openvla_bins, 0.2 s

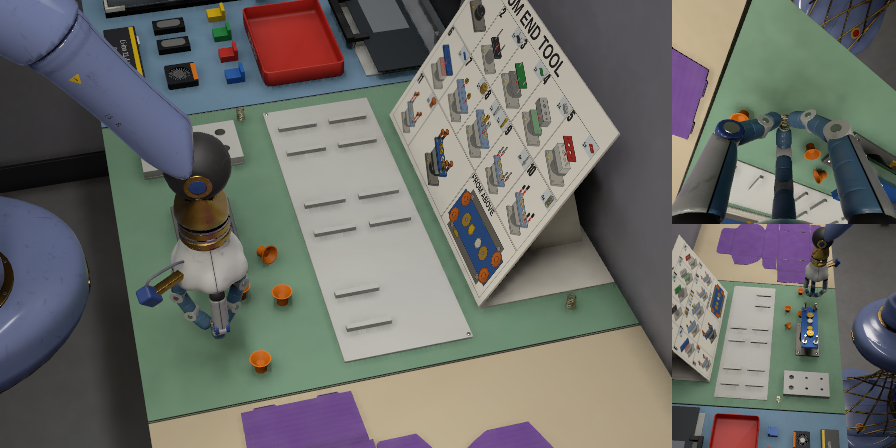R -148 120 1383, 1 73 69, -28 -66 70, 8, tips 0 -12 147, 12 7 147, -10 5 146. Base. Camera 1092, 0 -73 -69

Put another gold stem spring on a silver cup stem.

124 94 117 128 128 128 0 128 128 128 128 127 128 128 128 128 128 128 128
